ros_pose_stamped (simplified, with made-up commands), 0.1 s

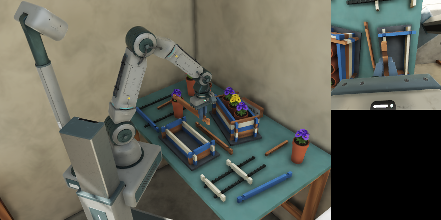R 372 -269 1001, -1 0 -100, -82 57 1, 11. Base. Camera -766 -626 1913, 73 36 -59, 38 -92 -9
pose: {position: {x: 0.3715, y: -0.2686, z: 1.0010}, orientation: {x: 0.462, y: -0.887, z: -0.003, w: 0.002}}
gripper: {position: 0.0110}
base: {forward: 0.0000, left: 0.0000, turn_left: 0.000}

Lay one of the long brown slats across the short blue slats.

pose: {position: {x: 0.3724, y: -0.2688, z: 0.9959}, orientation: {x: 0.462, y: -0.887, z: -0.003, w: 0.002}}
gripper: {position: 0.0061}
base: {forward: 0.0000, left: 0.0000, turn_left: -0.001}
